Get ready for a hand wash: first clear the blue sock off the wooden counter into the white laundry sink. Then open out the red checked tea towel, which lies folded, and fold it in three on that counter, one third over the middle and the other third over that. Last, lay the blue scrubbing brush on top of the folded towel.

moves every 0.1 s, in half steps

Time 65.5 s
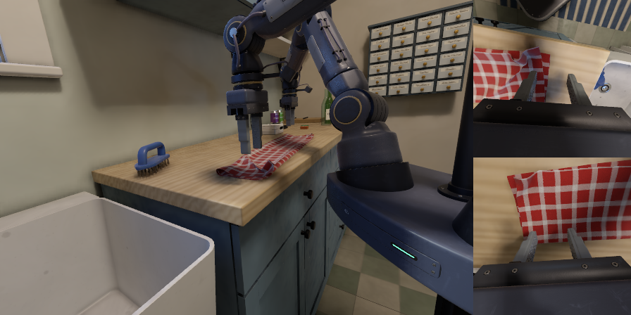C513 R562528508500600500450500413050e564440435 L507526370500600500450500413050e572442334

L514516529
L521524550
L525530561
L526538563
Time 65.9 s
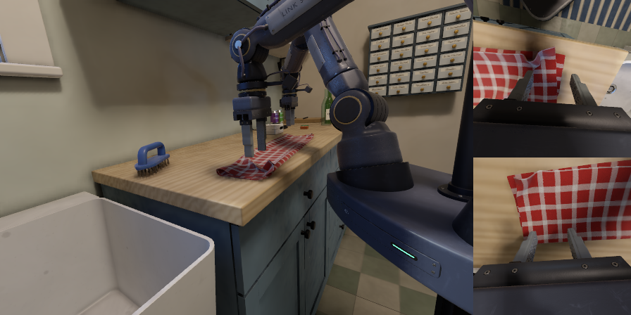C513 R562528508500600500450500413050e564440435 L511530379500600500450500413063e572445340

L522544552e507528542
L514550529
L506554510
L502544499
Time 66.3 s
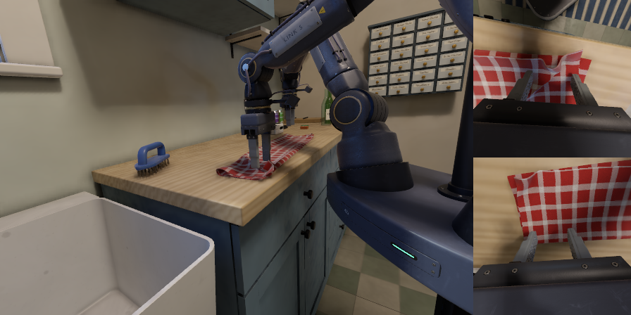C513 R562528508500600500450500413050e564440435 L514540387500600500450500413063e572450346

L501530497
L502514499
hold
hold
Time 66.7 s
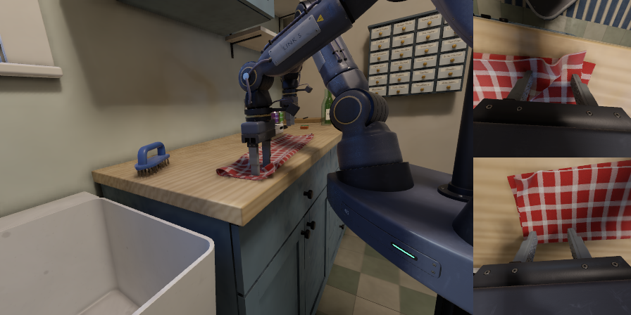C513 R562528507500600500450500413050e564440435 L513544387500600500450500413063e571451347

hold
L500504496500500500526
L498504492500502500500
L494504490
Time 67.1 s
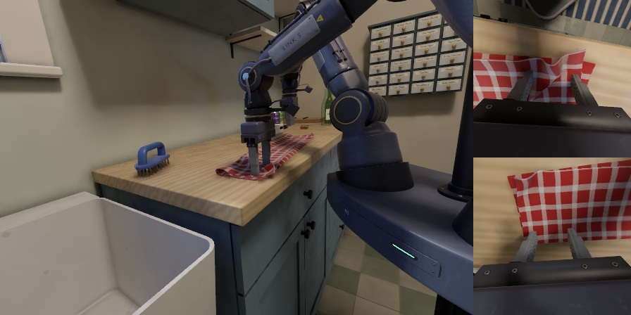C513 R562528508500600500450500413050e564440435 L513544386500600500449500414063e571451347

L492504486500502500500
L492504486500502500500
L495502487500502500500
L500494491
